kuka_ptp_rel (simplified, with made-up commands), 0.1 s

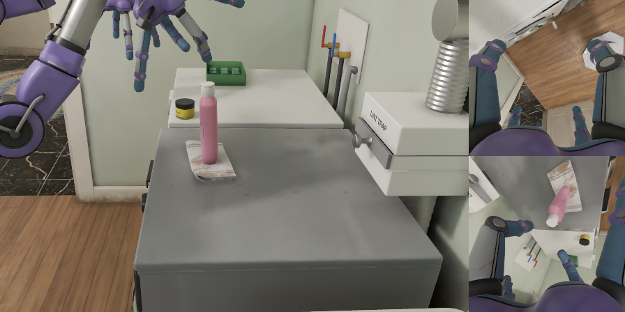R joints 39 11 107 70 -150 -21, 689 -327 291, 54 -6 -84, 11 99 0, 80, tips 0 -50 179, 146 0 157, 0 50 178, -146 0 157. L joints 62 -9 52 56 -154 144, 754 182 195, 0 8 -100, -26 -96 -7, 195, tips 0 110 179, 110 0 179, 0 -110 179, -110 0 179. Camera 151 -1139 529, 56 69 -46, 79 -62 3

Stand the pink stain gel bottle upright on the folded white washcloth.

END
